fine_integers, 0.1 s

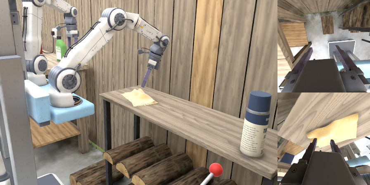R 720 -166 67, -28 22 -93, -71 -70 6, 47. L 570 339 184, 0 0 -100, 0 -100 0, 80. Camera -115 -1121 421, 61 73 -30, 77 -64 1
72044,-16643,6713,-27634,11816,5390,4683,57049,33890,18387,31411,-1,-11,8000

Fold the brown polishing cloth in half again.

71761,-14930,6573,-26625,14727,4453,4483,57043,33890,18382,31408,-1,-3,8000
